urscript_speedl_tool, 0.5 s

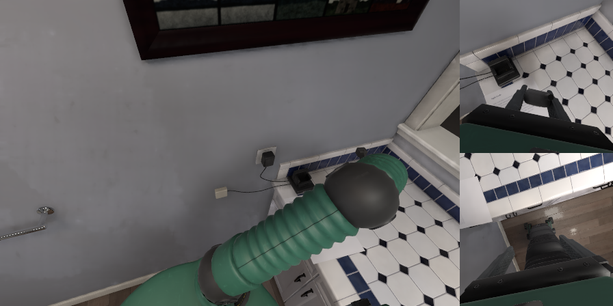R 268 580 -4, 0 100 -1, 22 -1 -98, 110. L 436 649 448, 20 89 41, 90 0 -43, 47. Base. Head 77 46. Camera 819, 0 72 69, 100 0 0

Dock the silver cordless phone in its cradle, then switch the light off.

speedl(in_tool([0.000, 0.002, 0.000, 0.00, 0.00, 0.00]), a=5) # right
rq_move(0) # right
speedl(in_tool([-0.001, 0.002, -0.002, 0.00, 0.00, 0.00]), a=5) # left
rq_move(170) # left
set_base([-0.004, 0.082, 0.003])
set_head([0.00, 0.00])
